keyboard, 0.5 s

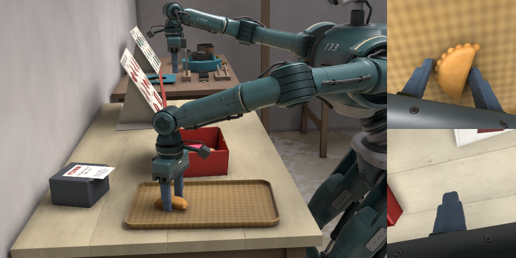R -79 307 1740, 0 100 0, -3 0 100, 0. L -72 519 1082, 0 100 0, -41 0 -91, 54. Base. Camera 538, -1 30 96, 100 4 0

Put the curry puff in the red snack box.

L> x6
